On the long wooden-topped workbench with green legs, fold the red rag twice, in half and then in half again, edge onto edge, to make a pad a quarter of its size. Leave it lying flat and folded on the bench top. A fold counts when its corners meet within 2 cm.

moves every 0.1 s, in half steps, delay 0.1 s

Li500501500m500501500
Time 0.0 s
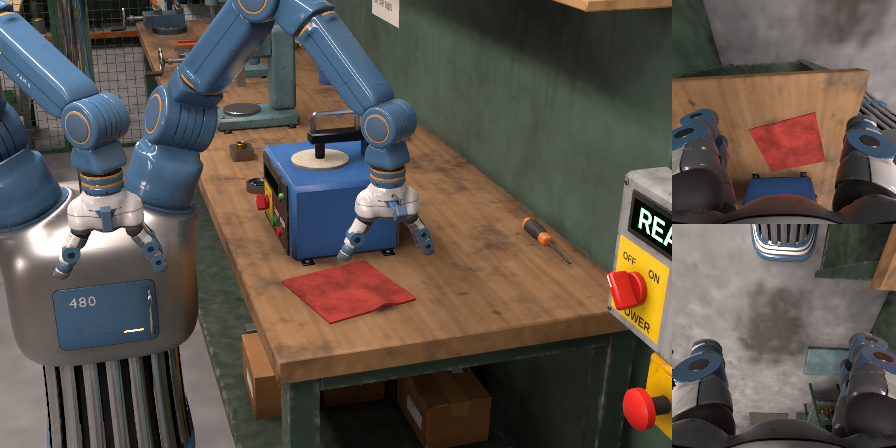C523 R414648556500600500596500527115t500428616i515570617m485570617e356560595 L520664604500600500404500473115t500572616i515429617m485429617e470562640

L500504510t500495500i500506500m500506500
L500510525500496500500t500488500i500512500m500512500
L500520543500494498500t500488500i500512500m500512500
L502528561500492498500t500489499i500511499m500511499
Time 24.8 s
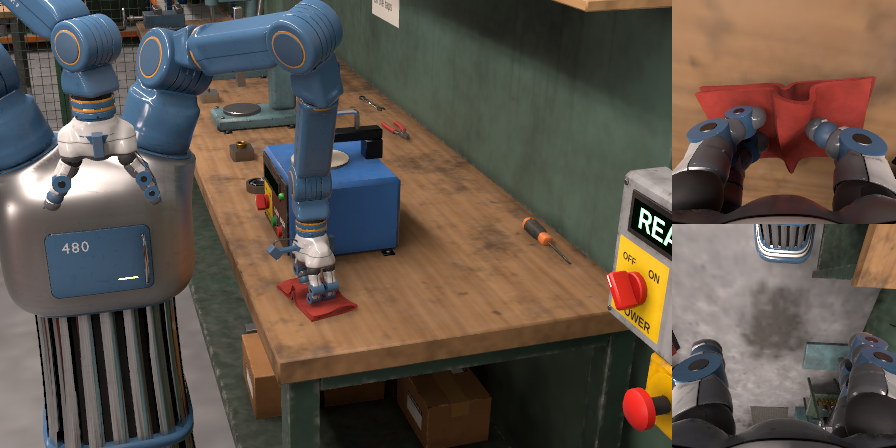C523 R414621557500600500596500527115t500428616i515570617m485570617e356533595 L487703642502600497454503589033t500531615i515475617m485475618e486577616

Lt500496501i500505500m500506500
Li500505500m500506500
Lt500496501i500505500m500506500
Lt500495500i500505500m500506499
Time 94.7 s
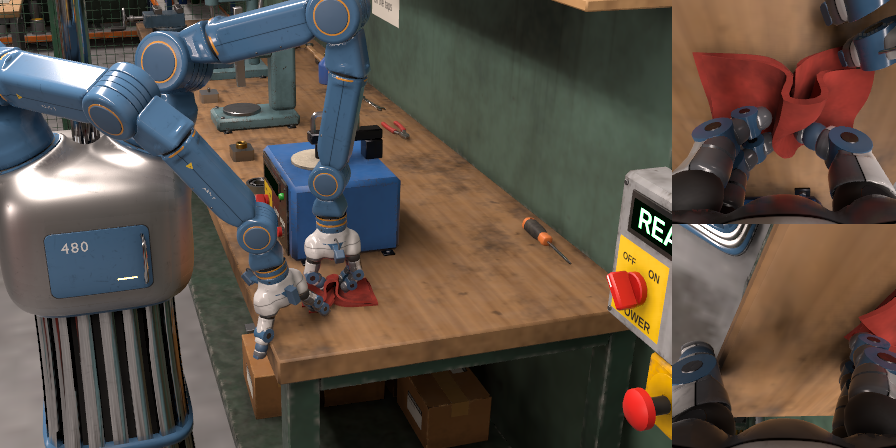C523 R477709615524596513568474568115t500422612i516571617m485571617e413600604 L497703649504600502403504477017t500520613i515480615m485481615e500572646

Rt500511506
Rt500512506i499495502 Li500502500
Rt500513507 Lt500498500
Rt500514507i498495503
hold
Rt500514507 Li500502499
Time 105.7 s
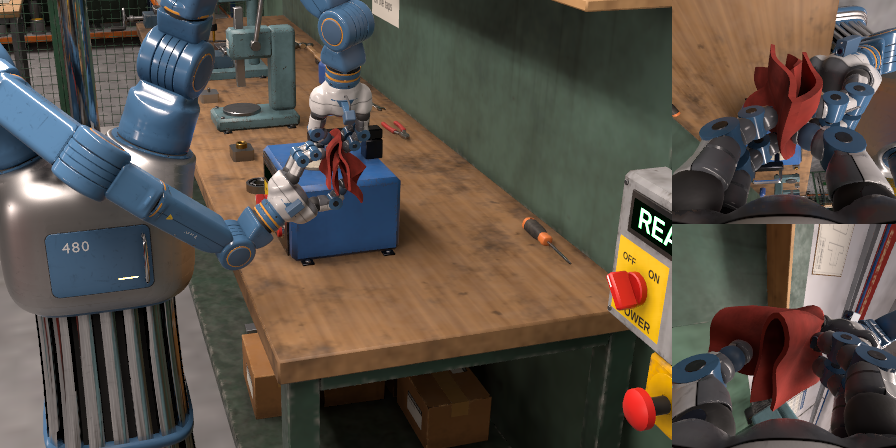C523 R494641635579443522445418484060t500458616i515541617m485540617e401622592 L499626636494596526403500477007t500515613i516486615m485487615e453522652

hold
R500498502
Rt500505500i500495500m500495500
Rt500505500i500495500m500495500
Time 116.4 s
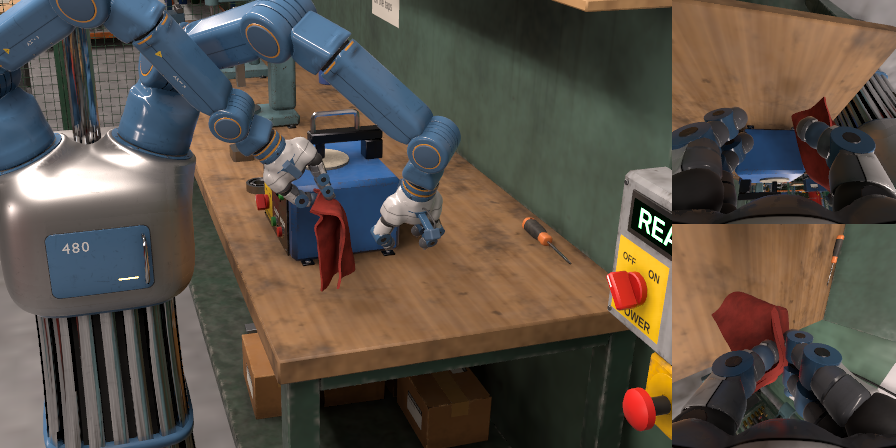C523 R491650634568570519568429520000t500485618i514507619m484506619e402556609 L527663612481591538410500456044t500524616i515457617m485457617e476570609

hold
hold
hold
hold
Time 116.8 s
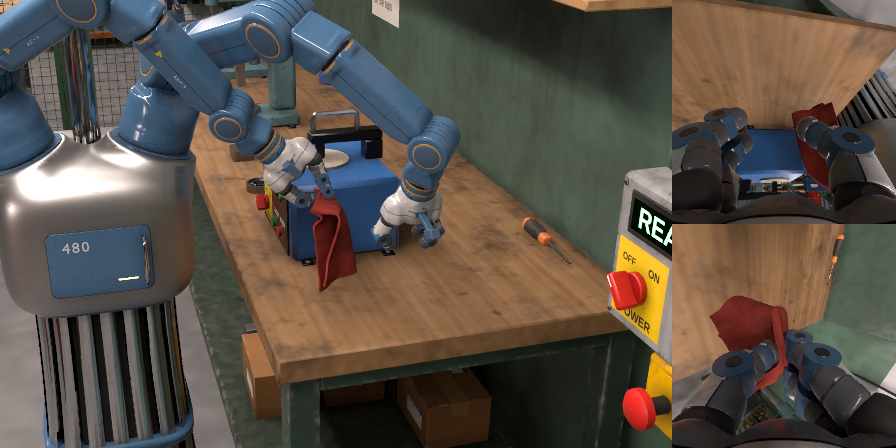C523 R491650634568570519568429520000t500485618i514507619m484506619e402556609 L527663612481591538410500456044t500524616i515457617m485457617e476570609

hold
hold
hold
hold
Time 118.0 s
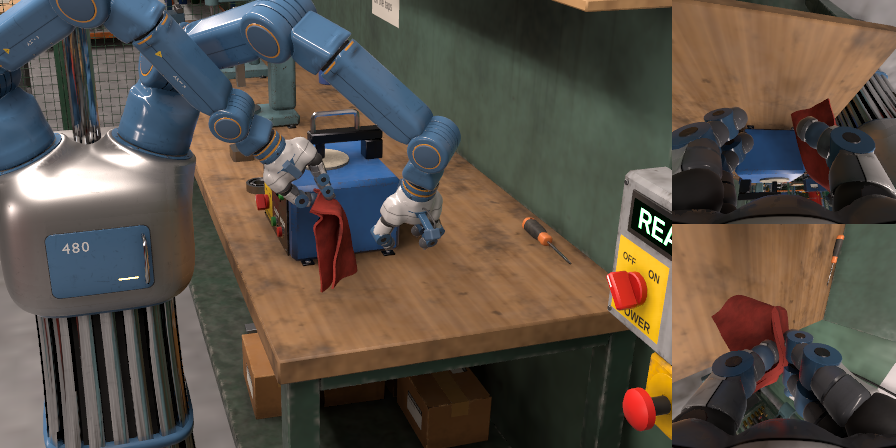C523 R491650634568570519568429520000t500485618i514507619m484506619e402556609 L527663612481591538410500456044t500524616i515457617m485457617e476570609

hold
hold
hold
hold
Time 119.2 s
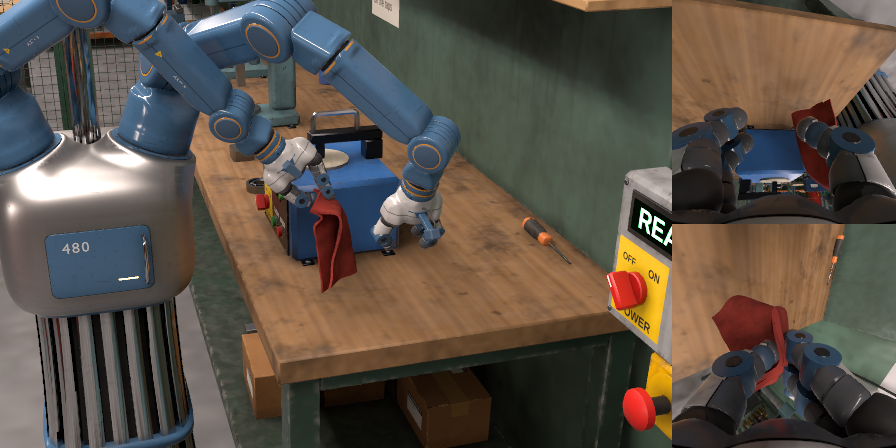C523 R491650634568570519568429520000t500485618i514507619m484506619e402556609 L527663612481591538410500456044t500524616i515457617m485457617e476570609

hold
hold
hold
hold
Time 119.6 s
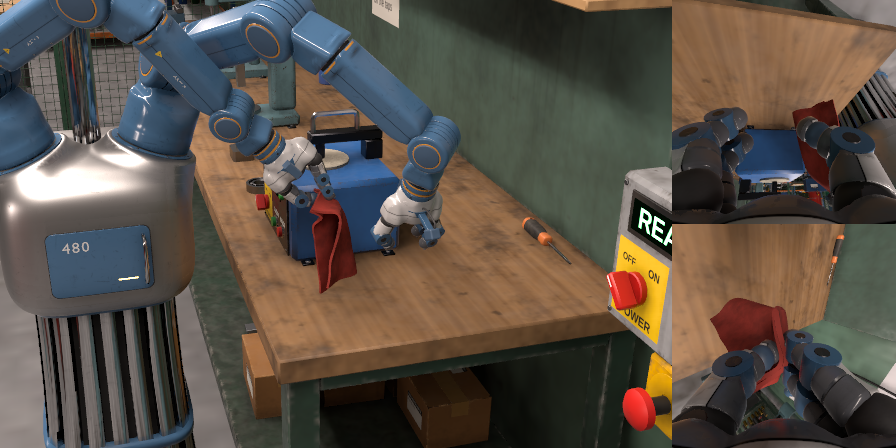C523 R491650634568570519568429520000t500485618i514507619m484506619e402556609 L527663612481591538410500456044t500524616i515457617m485457617e476570609

hold
hold
hold
hold
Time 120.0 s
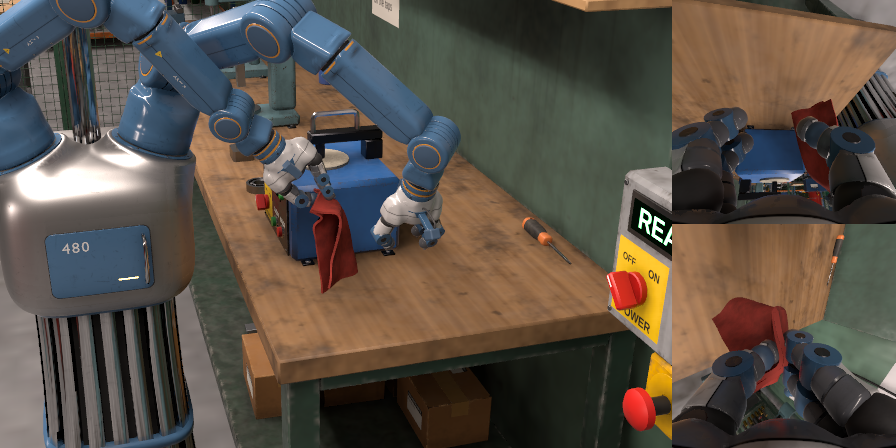C523 R491650634568570519568429520000t500485618i514507619m484506619e402556609 L527663612481591538410500456044t500524616i515457617m485457617e476570609

hold
hold
hold
hold
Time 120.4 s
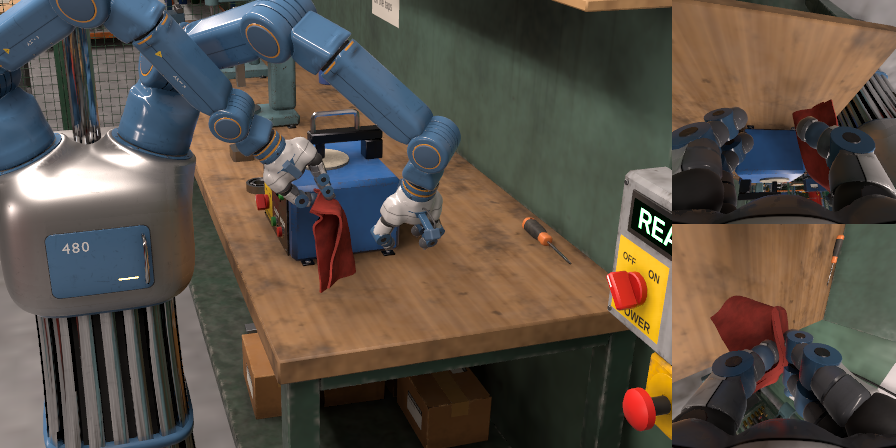C523 R491650634568570519568429520000t500485618i514507619m484506619e402556609 L527663612481591538410500456044t500524616i515457617m485457617e476570609

hold
hold
hold
hold
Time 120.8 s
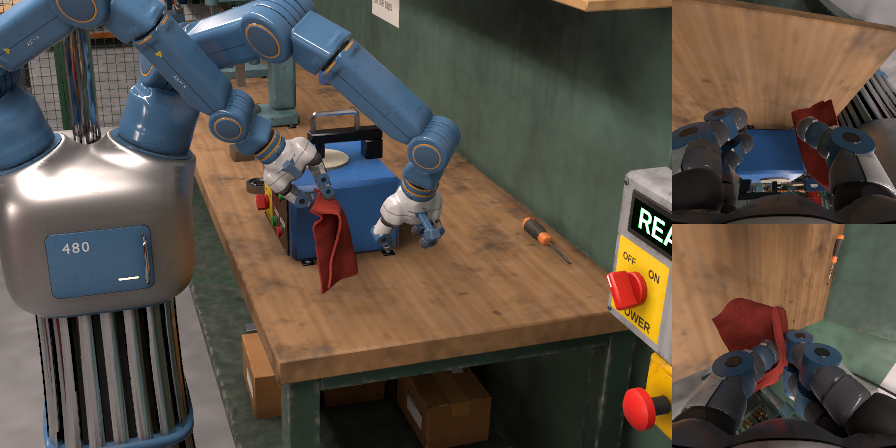C523 R491650634568570519568429520000t500485618i514507619m484506619e402556609 L527663612481591538410500456044t500524616i515457617m485457617e476570609

Le511492514
Le521484528
Le526484533
Le525486535
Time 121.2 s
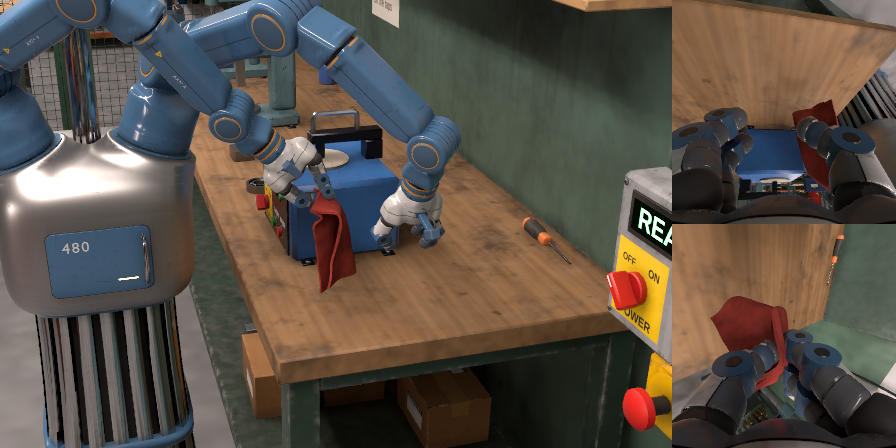C523 R491650634568570519568429520000t500485618i514507619m484506619e402556609 L527663612481591538410500456044t500524616i515457617m485457617e480567614

Le525488535
Le524492533
L500498500e521494530
Le512498518
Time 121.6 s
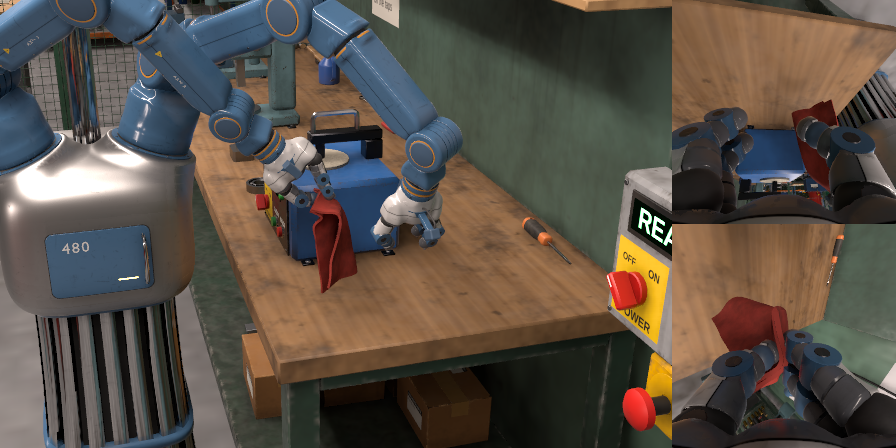C523 R491650634568570519568429520000t500485618i514507619m484506619e402556609 L527663612481591538410500456044t500524616i515457617m485457617e485565621

hold
R496500501500502502500e502494510 Lt500512500i500507500m500507500
R489504498501502504500e500492510 L498502499t500518500i500501500m500501500
R483510498499500506500 L496506499500502500500t500523500i500495500m500495500e503500505
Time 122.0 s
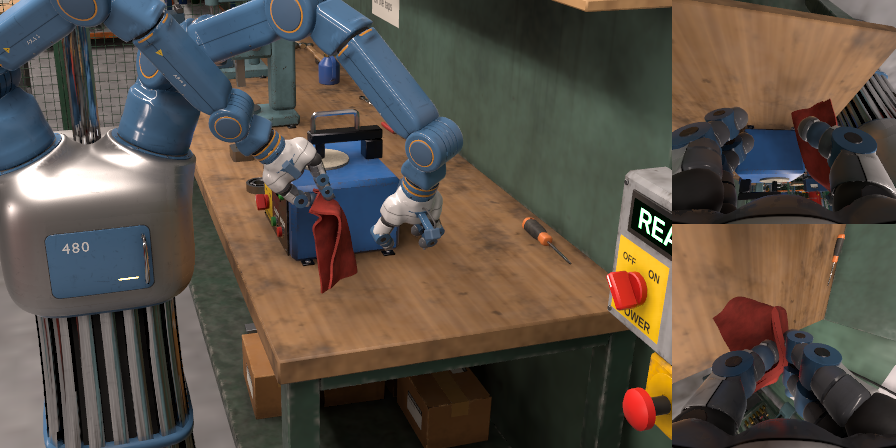C523 R490650634568571519569430519000t500485618i514507619m484506619e402555610 L527663612481591538410500456049t500531616i515459617m485460617e485565622

R478522495496500509500 L491510498500504498500t500524500i500487500m500487500
R478530493495500512500 L491512498498504499500t500523500i500483500m500483500
R489538498497500513500t500517490 L491514498498504499500t500522500i500482500m500483500
R507538503497500513500 L489514498498504500500t500520500i500480500m500480500
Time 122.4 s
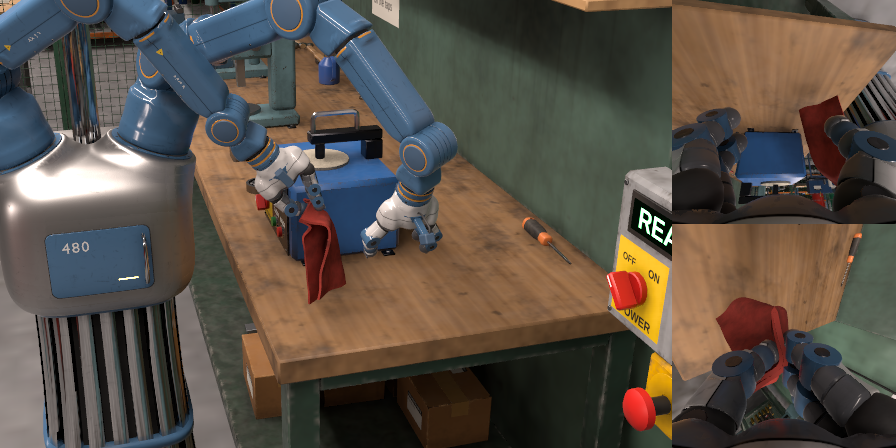C523 R486657633562577517574436521000t500485618i514507619m484506619e404556612 L525666612483591538409500459090t500557617i515445618m485445618e485565622

R522536507497500513500 L489514496498504500500t500515499i500487500m500486500
R529534510496500511500 L491514496498504499500m500492500
R531530511498500509500i501490495m501492496 L491514496498504499500i500496499m500496499
R531528509497500507500 L489514496498504499500
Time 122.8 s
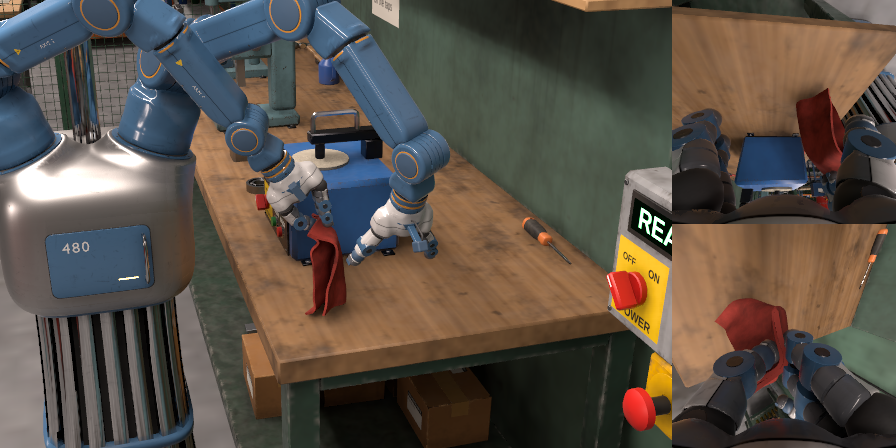C523 R492664634555582516579443522000t500486618i514507619m484506619e410563617 L523669611485592537408500462115t500572616i515431618m485431618e485565621

R535526508 L489514496498504499500
R538522512499500502500m501491495 L489514496498504500500
R538520512499500504500 L491512496498504500500
R538520512499500504500 L491512496498504499500
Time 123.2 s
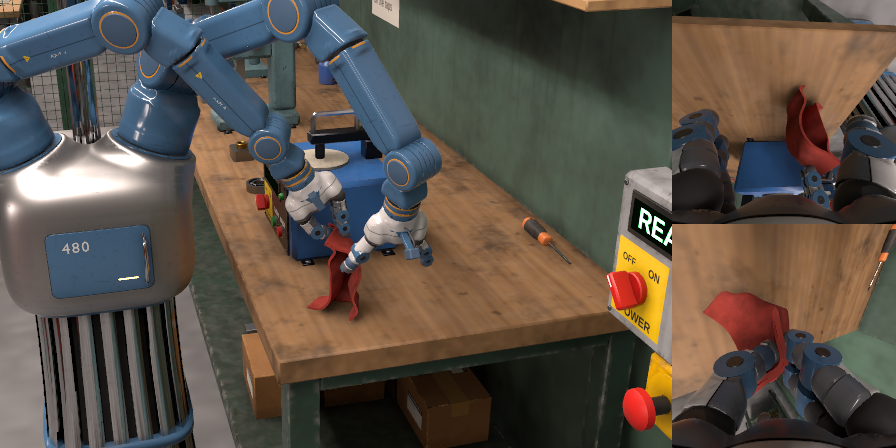C523 R501670637551584515581446523000t500486618i514507619m484506619e416571622 L520673610486592536406500465115t500572616i515429617m485430617e484566620

R536522512499500502500 L489514496498504499500
R536524512499500502500 L489514498498504500500
R535526510499500502500 L491514498498504499500
R535526510499500502500 L491514498498504499500e503502503
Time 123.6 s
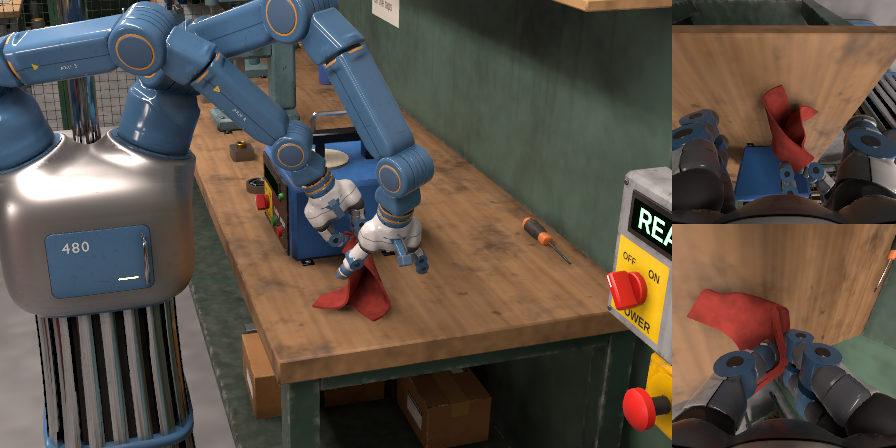C523 R508675639550586514582448524000t500486618i514507619m484506619e420582626 L518676609488593535405500468115t500572616i515429617m485430617e484566619

R533526511499500502500 L489514496498504500500e505504503
R533528511499500502500 L489512496498504500500e501504498
R531530509 L491512496498504499500e497502495
R527532508 L491514496500504498500e497504497
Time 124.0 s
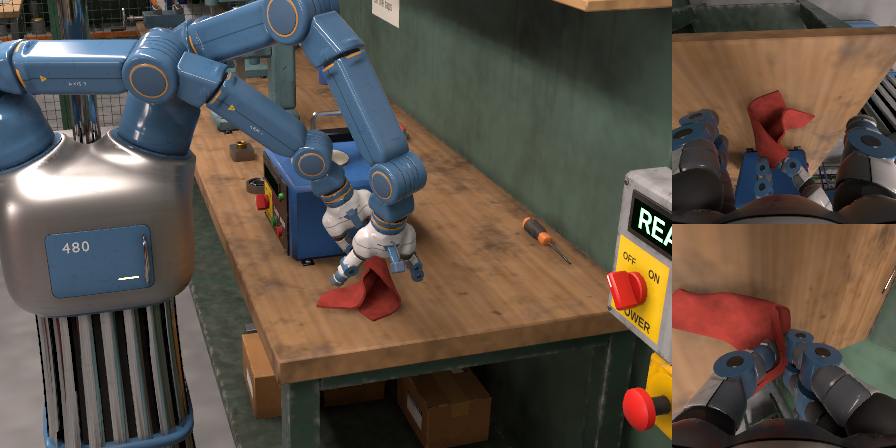C523 R516681641548587514583450524000t500486618i514507619m484506619e422596631 L516679608489594533404500471115t500572616i515429617m485430617e484567619

R520526506 L491510498500504498500e499504496
R513520503 L494506499
hold
R500502502
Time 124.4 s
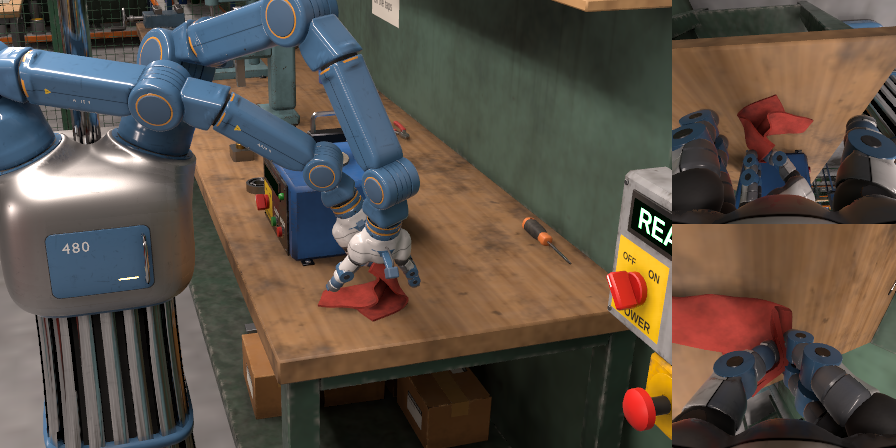C523 R519686642548587514583450524000t500486618i514507619m484506619e422606634 L515681608491594534404500473115t500572616i515429617m485430617e484568618

hold
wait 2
R500500500
Le511500512
Le520502524
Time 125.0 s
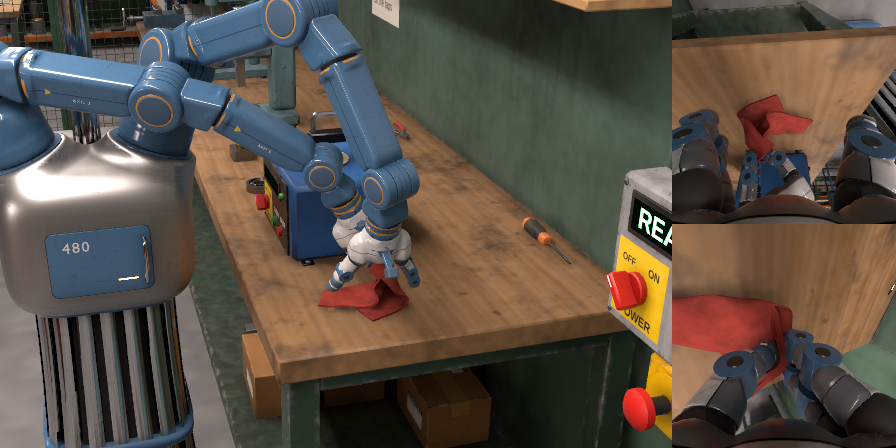C523 R519686642548586514583450524000t500486618i514507619m484506619e422606634 L515680608491594534404500473115t500572616i515429617m485430617e485568619

Le521502528
Lt500499500i500502500m500502500e521504526
R496490499 L498498500502500501500t500493500i500508500m500507500
R489478498 L496498499507502503500t500488500i500512500m500512500
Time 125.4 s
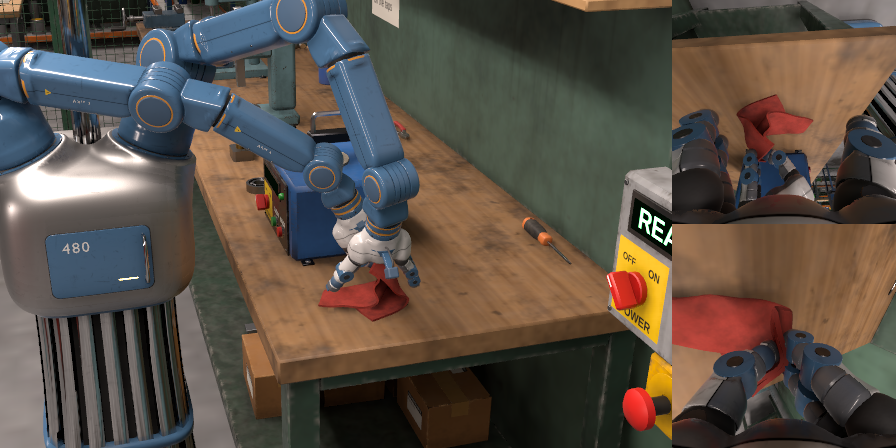C523 R519686642548587514583450524000t500486618i514507619m484506619e423605634 L515680608491594534404500472115t500571616i515431617m485431618e488568624

R483464496501500498500 L493496497511504502500t500488500i500512500m500511500
R478454493 L491494498513504503500t500489500i500511500m500511500e500514490
R473450492501500498500 L489496496515504503500t500492500i500506500e502518491
R471452492501500496500 L489496498517504502500t500498500i500502500m500502500e499520488
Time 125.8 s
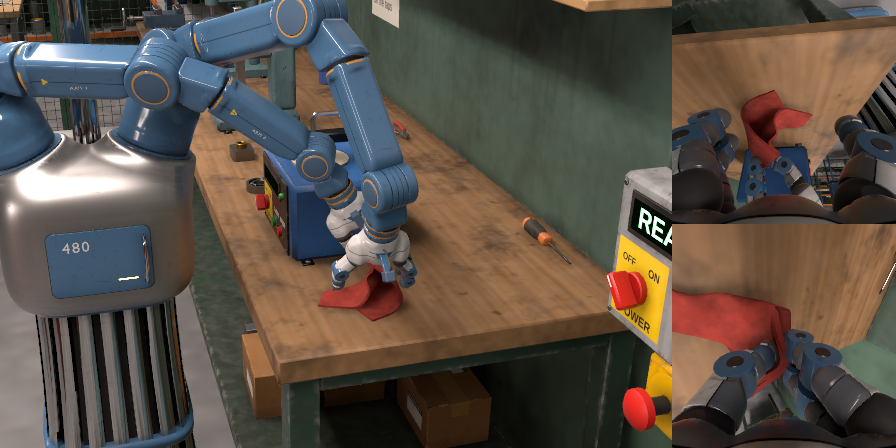C523 R515677641550586514582448524000t500486618i514507619m484506619e421589629 L514680607490590542403500475092t500558616i515444618m485444618e488571622

R471456492504500491500 L489494496517504502500
R469460491505500485500 L489494496517504504500t500496500i500504500m500504500
R467464489505500478500 L489494496515504505500t500497500i500503500m500502500
R467468491507500478500 L489496496515504503500t500500499i500501500m500500499
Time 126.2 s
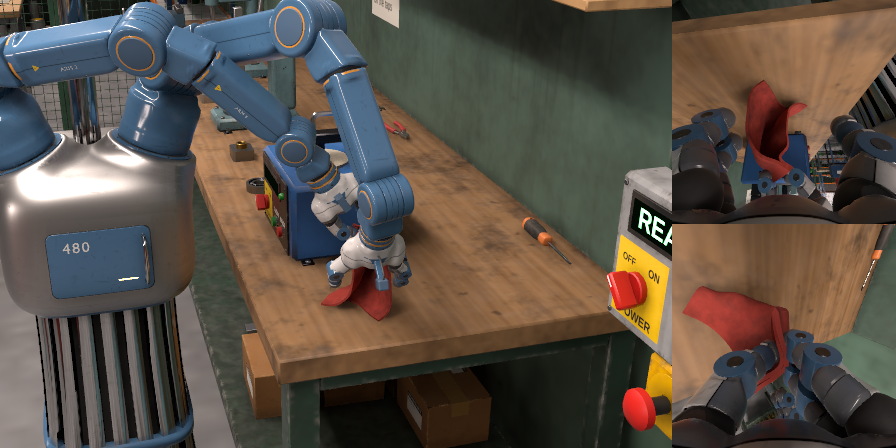C523 R507667638560578517575438522000t500486618i514507619m484507619e416575621 L511679606489583554402501478085t500554616i515447618m485447618e486575618

R468470493507500478500 L489494496517504502500t500500499m500499500
R470470493507500478500 L489494498517504502500t500496500i500504500m500503500
R471468492507500478500 L491494498517504502500t500499500i500501500m500501500
R474468494507500478500 L489496496517504504500t500497500i500501500m500502500
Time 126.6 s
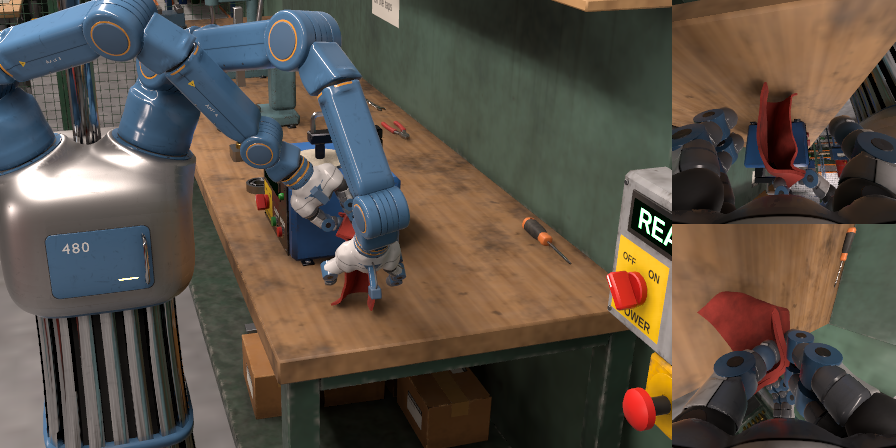C523 R500661637572566520564425518000t500486618i514508620m484507619e410569610 L509677605489575565402502482082t500553616i515449618m485448618e484580613

R478466495505500478500 L489496498515504505500t500493500i500504500m500505500
R481464496505500478500 L489494498515504503500t500499500i500500499m499500500
R483462498507498478500 L489494498517504502500i500501500m500501500
R485460495507498478500 L489494496517504502500t500503500i500499500
